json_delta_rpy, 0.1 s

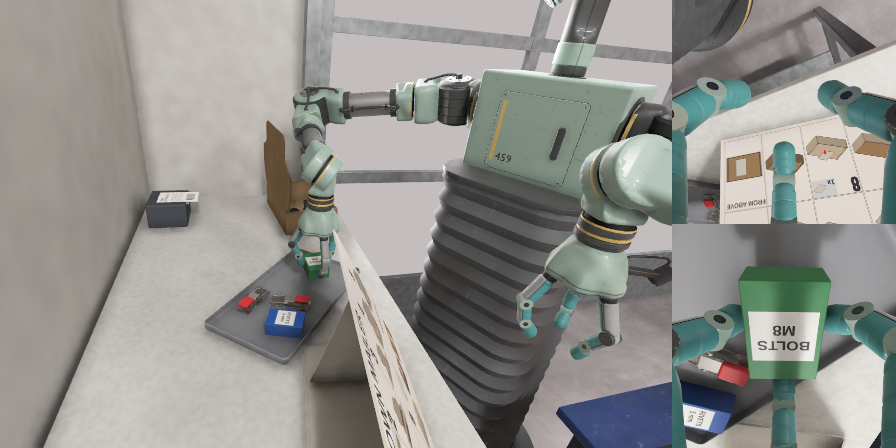R 401 -286 64, 0 0 -100, -63 78 0, 54, tips 0 -35 146, 30 18 146, -30 17 146. L 367 211 201, 0 -1 -100, 35 94 -1, 52, tips 0 34 147, 30 -17 147, -30 -17 147. Base. Camera 895 287 549, -62 -65 -44, -75 66 8

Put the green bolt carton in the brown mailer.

{"right": {"position": {"x": -0.1, "y": -0.1, "z": 3.7}, "grip": 0.28}}
